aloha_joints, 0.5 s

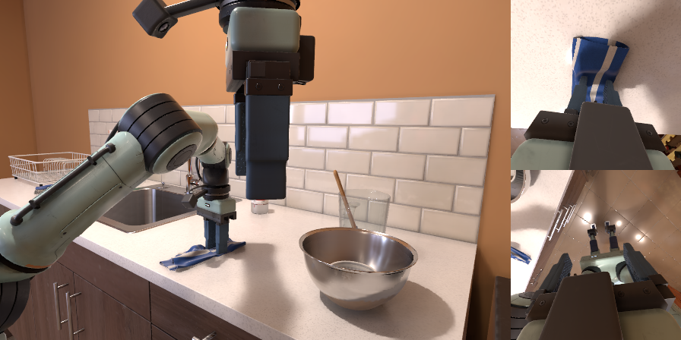R joints -48 23 2 59 -21 107 44, 296 24 273, 0 0 -100, 0 -100 0, 94. L joints -22 43 -101 93 47 74 -42, 265 492 15, 0 0 -100, 61 -80 -1, 31. Torso joints 282. Camera 258 -250 317, 14 98 -15, 99 -14 1
[-0.390, 0.758, -1.758, 1.628, 0.813, 1.284, -0.737, 0.33, -0.836, 0.403, 0.042, 1.035, -0.368, 1.863, 0.772, 1.00, 0.282]

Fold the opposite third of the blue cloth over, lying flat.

[-0.474, 0.733, -1.848, 1.657, 0.780, 1.320, -0.694, 0.28, -0.836, 0.403, 0.042, 1.035, -0.368, 1.864, 0.772, 1.00, 0.282]
